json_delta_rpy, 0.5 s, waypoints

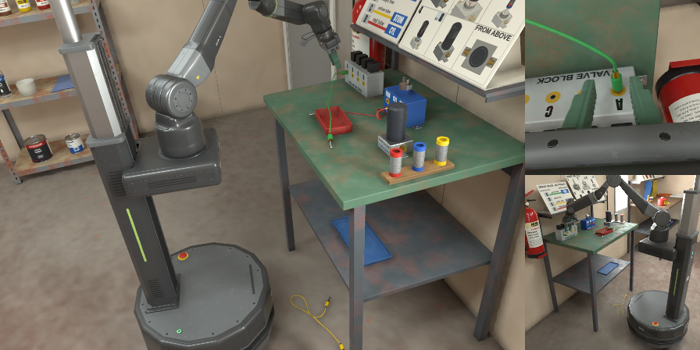R 674 396 956, 33 4 -94, -11 99 0, 34. Base. Camera 249 -1279 1570, 4 84 -54, 99 -12 -11

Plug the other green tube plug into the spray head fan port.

{"arm": {"position": {"x": -28.0, "y": -81.4, "z": 19.2}, "rotation": {"roll": -0.4, "pitch": 2.8, "yaw": -15.8}}}
